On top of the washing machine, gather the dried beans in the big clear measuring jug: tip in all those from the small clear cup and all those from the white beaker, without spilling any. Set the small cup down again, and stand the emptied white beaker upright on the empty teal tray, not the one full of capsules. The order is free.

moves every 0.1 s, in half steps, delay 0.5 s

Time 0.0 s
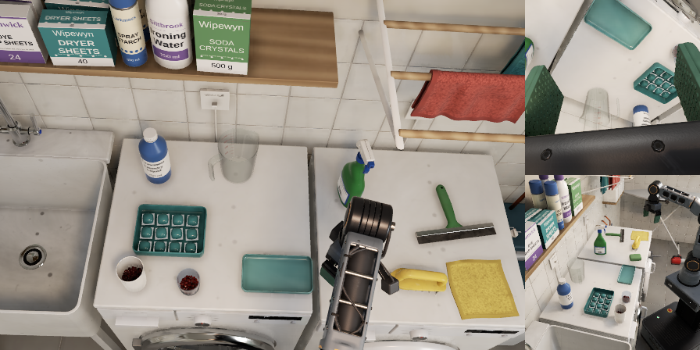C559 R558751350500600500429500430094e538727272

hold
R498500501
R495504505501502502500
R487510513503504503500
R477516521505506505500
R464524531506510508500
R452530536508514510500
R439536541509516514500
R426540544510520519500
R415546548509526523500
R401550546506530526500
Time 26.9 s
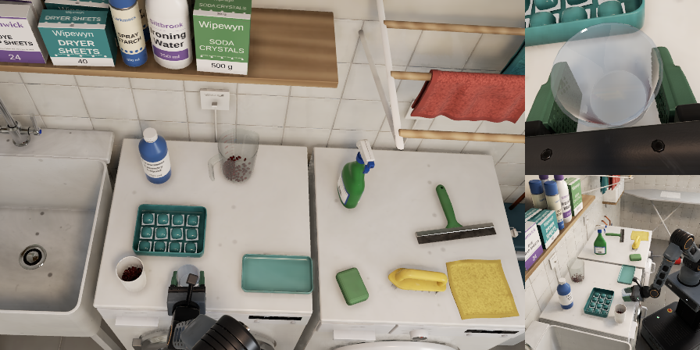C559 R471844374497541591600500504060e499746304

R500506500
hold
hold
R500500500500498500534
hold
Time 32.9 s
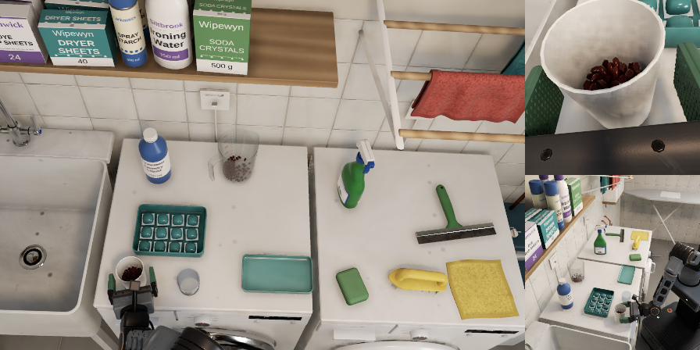C559 R433842374480526594598500521094e484758302

R500500500500500500496
hold
R500500500500500500496
hold
R500500500500500500496
hold
R502500500500500500496
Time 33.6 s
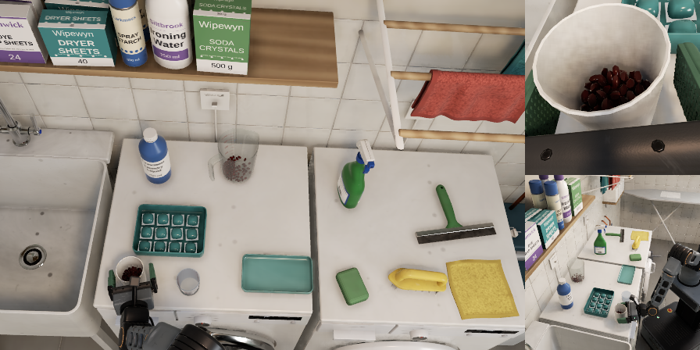C559 R433842376479526594598500521094e484759303

hold
R500500500500500500496
hold
R500500500500500500496
hold
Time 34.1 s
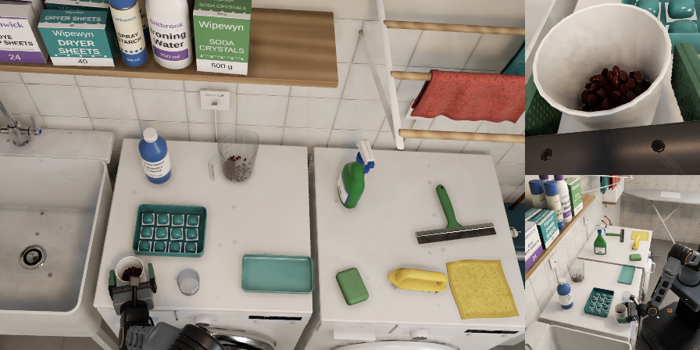C559 R433842376479526594598500521086e484760303

R500500500500500500496
hold
R500500500500500500496
hold
R500500500500500500496
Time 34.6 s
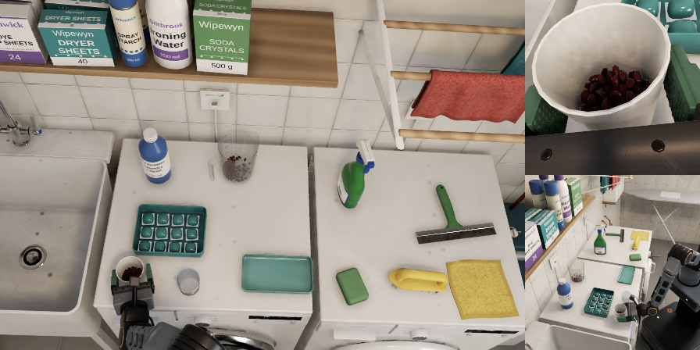C559 R433842376479526594598500521078e484759303

hold
R500500500500500500496
hold
R500500500500500500496
R500500500500500500505
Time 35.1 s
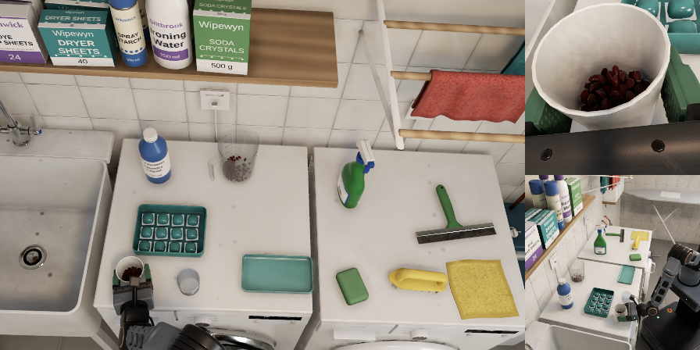C559 R433842376479526594598500521067e484760303

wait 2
R500496500
R500492500
R500486500
R502480500
R502474500
R503470503
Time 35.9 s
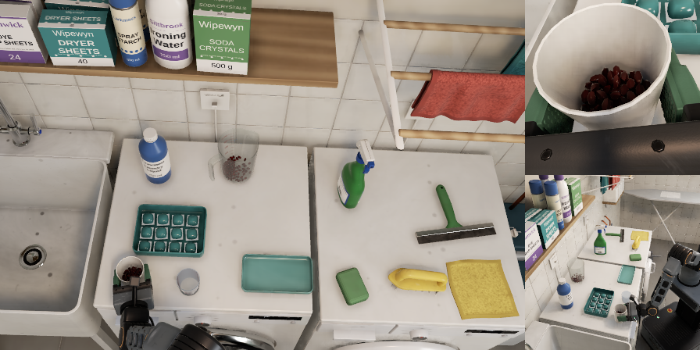C559 R433842376479526594598500521066e484760303

R505464505
R507462506500502500500
R511458507500504500500
R514458510
R519456515500504500500
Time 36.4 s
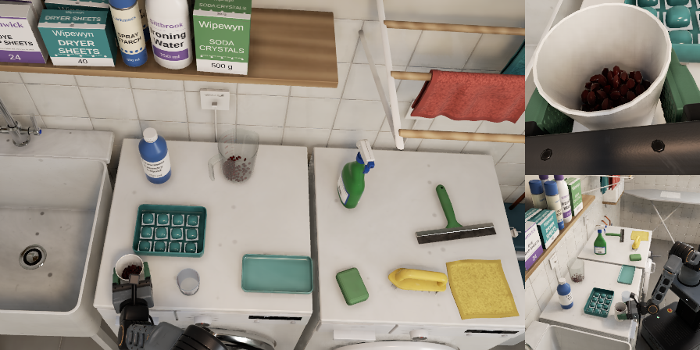C559 R433838376479526594598499521066e485757302

R525454518500506500500
R530454521500506500500
R535454527500506500500
R540456532500508500500
R545458535502508500500
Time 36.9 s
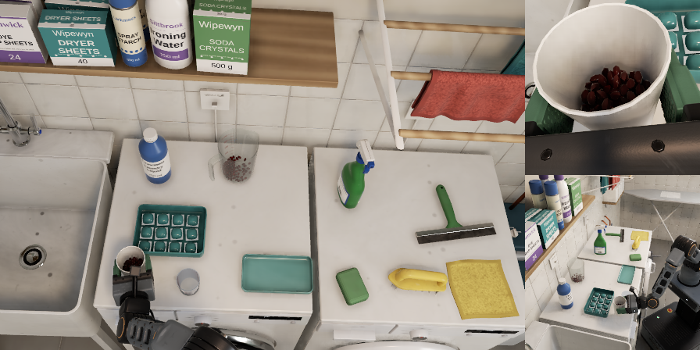C559 R436827378481526595598500520066e491751300

R552462539502508500500
R559462545500510500500
R562464550500512498500
R565466554500512498500
R572472560500510498500
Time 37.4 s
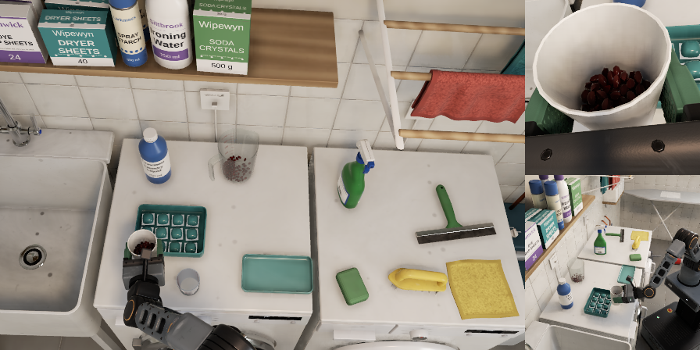C559 R445816385487526596599499513066e499744299

R578472563500510498500
R581476566500510498500
R580478568501512496500
R582482571499512494500
R580486570499510496500
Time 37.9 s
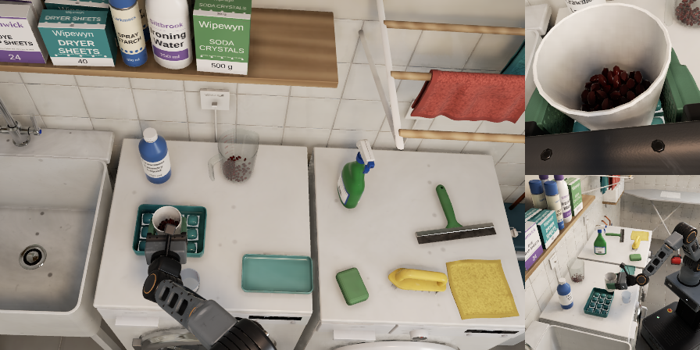C559 R461807398496526596600499504066e507740301

R580488572499508496500
R579490574499508494500
R575492573500506492500
R569494572500506492500
R564494570500506490500
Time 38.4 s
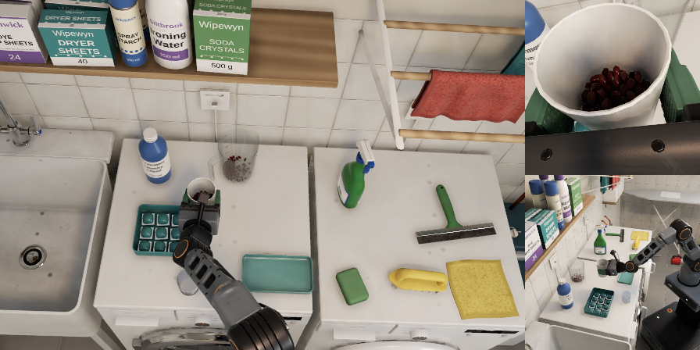C559 R482801416507526596600495495066e514740307

R560496568498504489500
R555498564498502489500
R549500561498502489500
R542502559498500489500
R536502556498500489500
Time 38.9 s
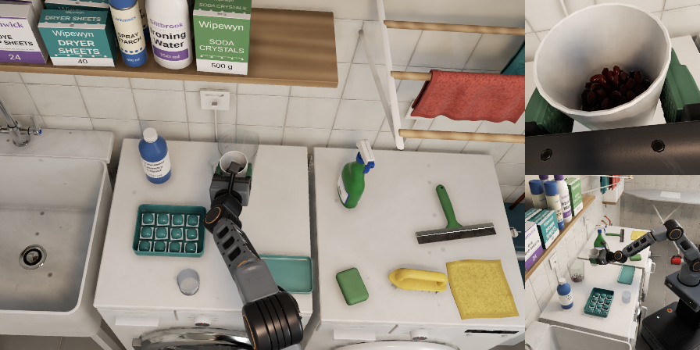C559 R502799436514526595599489488066e520745316

R529502550498498489500
R522502544498498489500
R518502537498498489500
R515502532500498492500
R512502527500498492500
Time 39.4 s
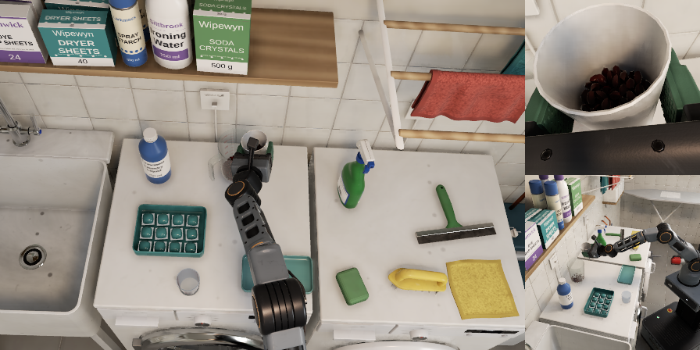C559 R516799453518526595597479487066e524754327

R508502520499498494500
R503500513499498496500
R502498509
hold
hold
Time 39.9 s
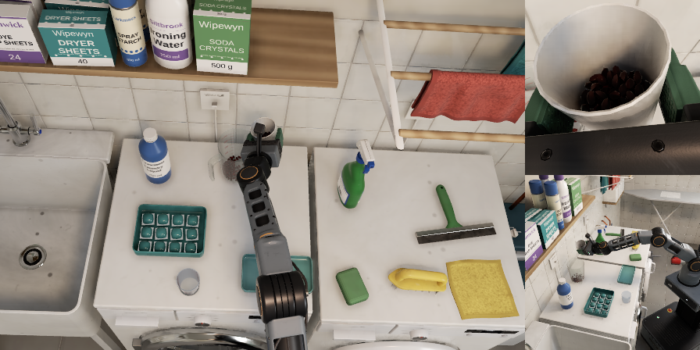C559 R522800463520526595595470489066e526763335

hold
hold
R500502500499498494500
R500504500497498487500
R502508500496496481500
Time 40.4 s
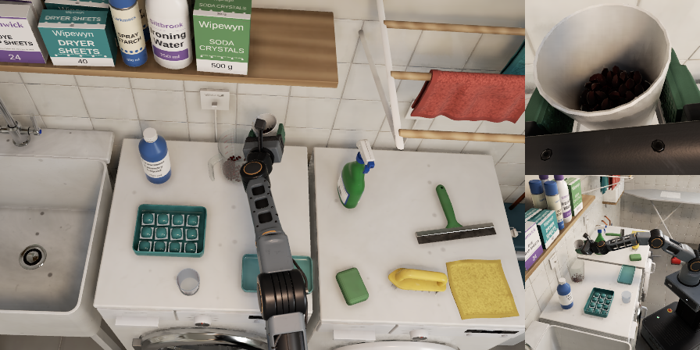C559 R523800466519526595594467490066e527767337

R501508502495494476500
R503510503494492472500
R501508504493492470500
R499508504493492468500
R500508502495490468500
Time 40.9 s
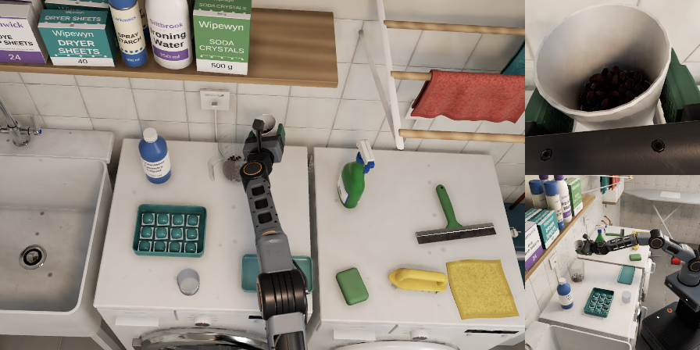C559 R523801466520526594592461492066e526767337

R500506502495490470500
R500504502493492470500
R495504503493492470500
R495504503493492470500
R495504503495492470500
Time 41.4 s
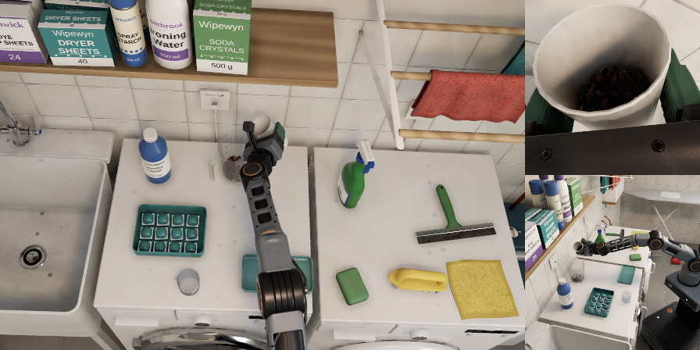C559 R523804467520526594578438501066e526769338

R495502503496492472500
R495500503496492474500
R497500503495494476500
R497500503496494481500
R495500503496496483500
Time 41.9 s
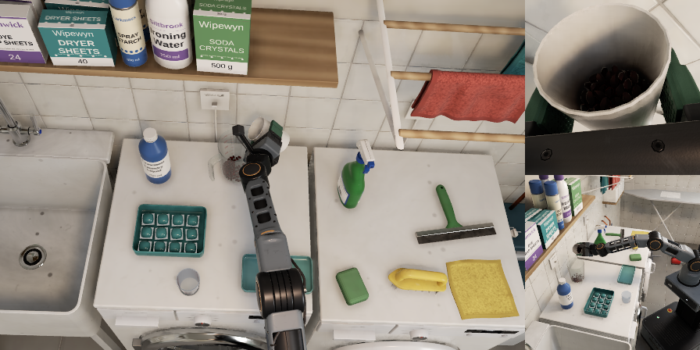C559 R523805468520527594558419511066e526770339

R498498501496496483500
R498500501497496485500
R498500501498496489500
R498500501498498489500
R498498501498498489500
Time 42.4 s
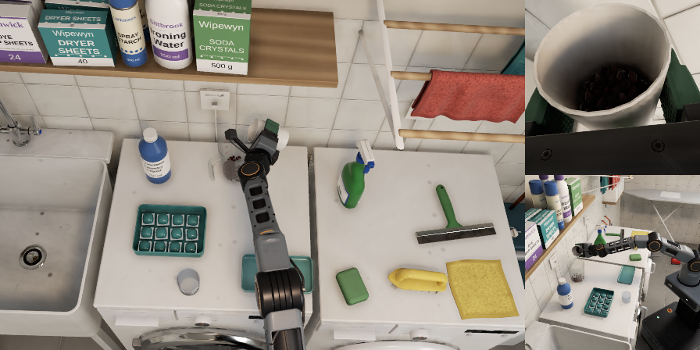C559 R522806469519526595538409517066e526772340

R498500501498498491500
R498498501500498492500
R496498499500498492500
R496498499498496489500
R498498501498496489500
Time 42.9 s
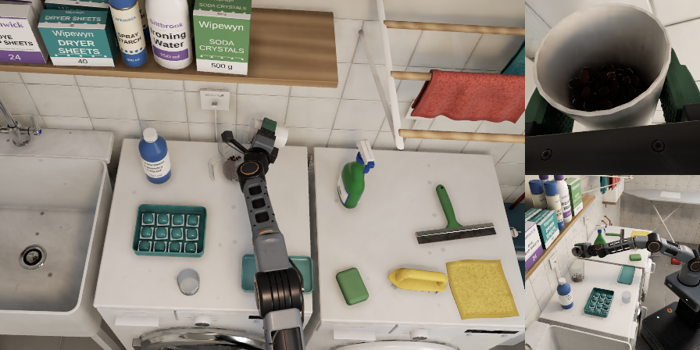C559 R521806469520526594526406520066e525773340

R498498501500498492500
R498500501500498492500
R496500501498498489500
R498498501498498489500
R496500501498498491500
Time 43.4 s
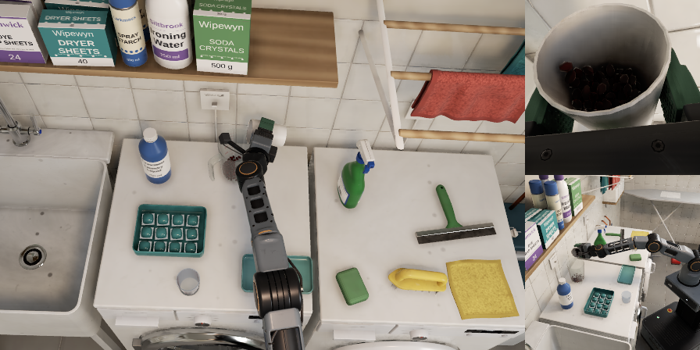C559 R520806469520526595518404522066e525774340

R498500500500498492500
R498500501500498492500
R498498501498498489500
R496500501498498489500
R496498501498498491500
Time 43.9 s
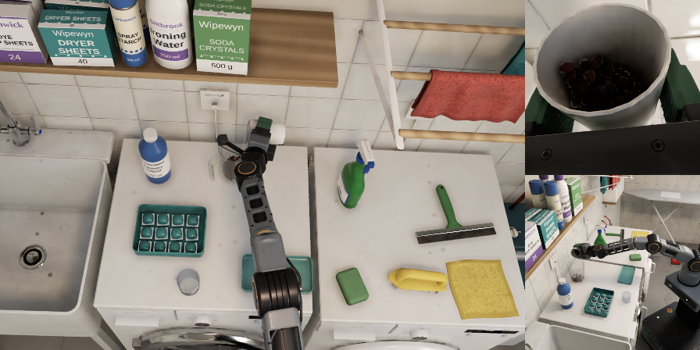C559 R519806470520525595509403523066e524775341

R498498501500496492500
R498498500500496490500
R498500500498498489500
R496498501498498489500
R496498501500498492500
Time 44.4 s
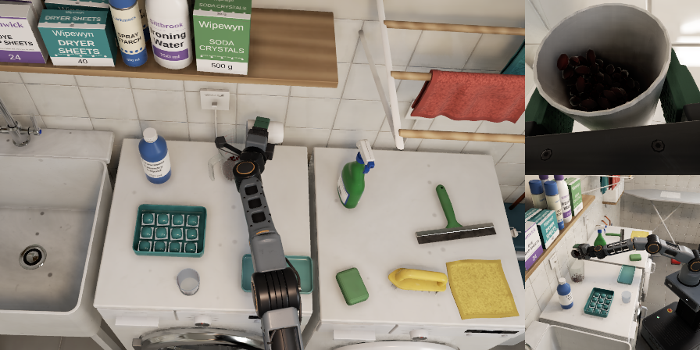C559 R518806470520524595501403525066e524775341

R496498501500498492500
R496500499498498489500
R496500499498498489500
R496498501500498492500
R496498501500498492500
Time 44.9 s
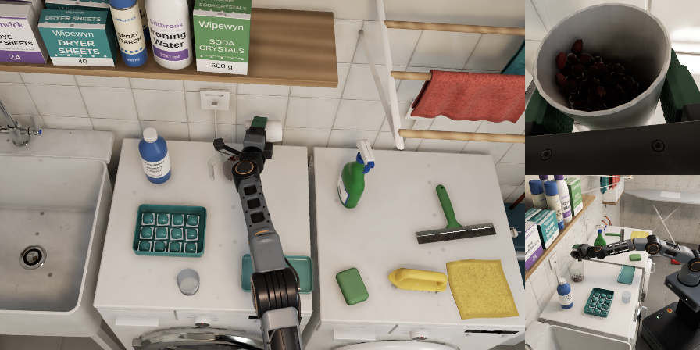C559 R518806470520523595491404526066e524776341

R496498501498498489500
R496498501498498489500
R496498501500498490500
R496500501500498492500
R496500501500498492500
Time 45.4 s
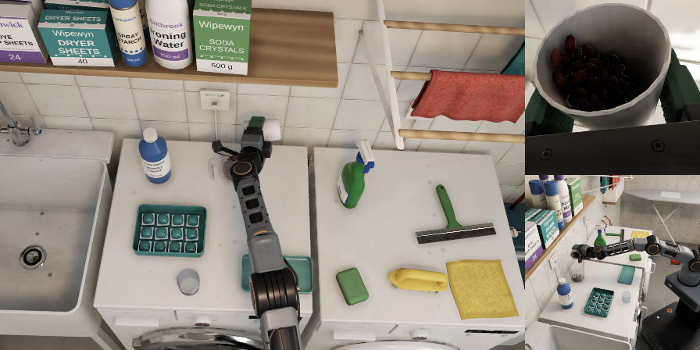C559 R517806471520523595483405526066e523776341

R496500501500498490500
R496500499500498490500
R494498499498498491500
R494496499498498491500
R496498501500498490500
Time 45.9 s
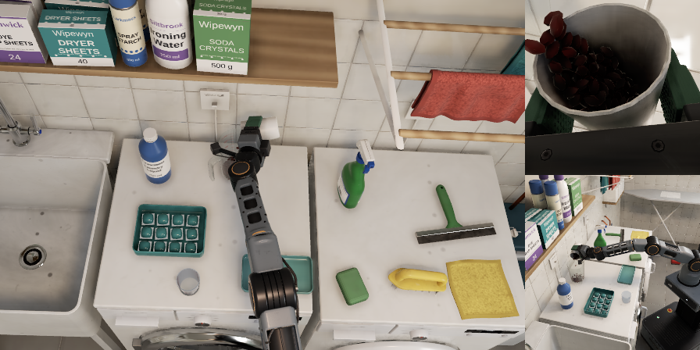C559 R516805471520522595475407527066e523777342

R496498501500498490500
R496498499500498490500
R496496499500498490500
R496496501500498490500
R494498501500498492500
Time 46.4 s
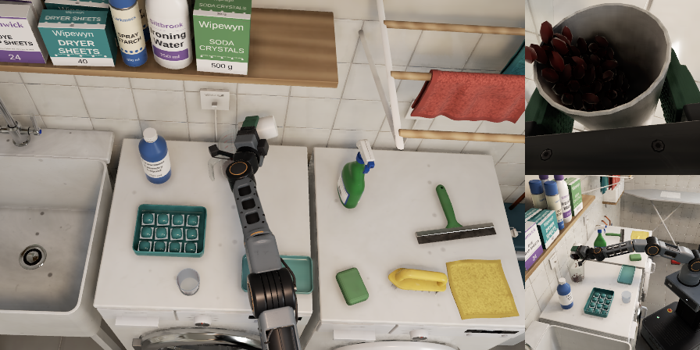C559 R514805471520521596466410527066e522778342

R494498499500498490500
R496496499500498490500
R496496499500498490500
R494496499500498492500
R494496499500498490500
